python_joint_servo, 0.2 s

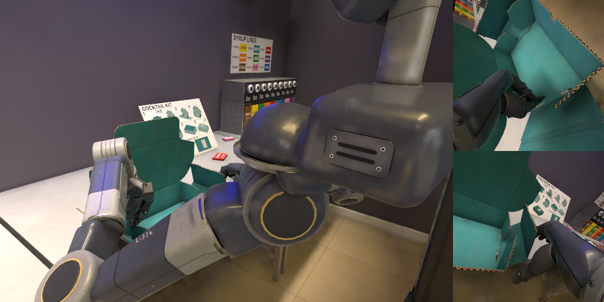R joints 44 44 -93 122 -10 -86 75, 483 -85 963, 42 11 -90, 90 -18 40, 95, tips 15 -9 124, 21 100 126, 4 103 125, -13 103 121, -27 99 105. L joints 48 62 -67 87 -110 81 128, 541 205 938, 21 23 -95, -26 95 17, 0, tips 16 -39 124, 21 -51 126, 5 -50 125, -12 -48 121, -28 -49 110. Torso joints 580. Base. Camera -110 499 1368, 68 -66 -31, -69 -72 4
right.servo_j([0.766, 0.769, -1.627, 2.132, -0.166, -1.499, 1.313])
right.gripper.move(0.095)
right.move_thumb(0.015, -0.009, 0.124)
right.move_index(0.021, 0.100, 0.126)
right.move_middle(0.004, 0.103, 0.125)
right.move_ring(-0.013, 0.103, 0.121)
right.move_little(-0.027, 0.099, 0.105)
left.servo_j([0.834, 1.077, -1.162, 1.526, -1.923, 1.411, 2.235])
left.gripper.move(0.000)
left.move_thumb(0.016, -0.039, 0.124)
left.move_index(0.021, -0.051, 0.126)
left.move_middle(0.005, -0.050, 0.125)
left.move_ring(-0.012, -0.048, 0.121)
left.move_little(-0.028, -0.049, 0.110)
torso.move(0.580)
base.move(0.000, 0.000, 0.000)

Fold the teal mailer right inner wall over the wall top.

right.servo_j([0.692, 0.770, -1.637, 2.111, -0.245, -1.554, 1.339])
right.move_index(0.021, 0.103, 0.125)
right.move_middle(0.005, 0.103, 0.125)
right.move_little(-0.028, 0.102, 0.103)
left.servo_j([0.833, 1.078, -1.162, 1.525, -1.924, 1.412, 2.235])
left.move_thumb(0.018, -0.072, 0.106)
left.move_index(0.019, -0.030, 0.115)
left.move_middle(0.005, -0.042, 0.120)
left.move_ring(-0.012, -0.046, 0.120)
